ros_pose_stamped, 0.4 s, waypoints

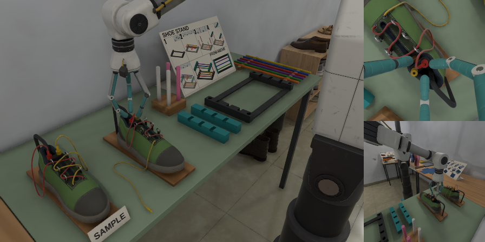R 583 -31 952, 0 0 -100, 97 24 0, 27, tips 0 -27 200, 13 8 200, -15 9 200. Camera -10 487 1419, 51 -67 -54, -80 -61 1
pose: {position: {x: 0.5831, y: -0.0313, z: 0.9518}, orientation: {x: -0.615, y: -0.788, z: 0.000, w: 0.001}}
gripper: {position: 0.0269}
thumb: {thumb_x: 0.0000, thumb_y: -0.0268, thumb_z: 0.1995}
index: {index_x: 0.0134, index_y: 0.0078, index_z: 0.1998}
middle: {middle_x: -0.0147, middle_y: 0.0091, middle_z: 0.1996}

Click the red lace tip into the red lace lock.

pose: {position: {x: 0.5839, y: -0.0318, z: 0.9486}, orientation: {x: -0.477, y: -0.879, z: -0.001, w: 0.002}}
gripper: {position: 0.0273}
thumb: {thumb_x: 0.0000, thumb_y: -0.0271, thumb_z: 0.1995}
index: {index_x: 0.0135, index_y: 0.0077, index_z: 0.1997}
middle: {middle_x: -0.0151, middle_y: 0.0092, middle_z: 0.1997}
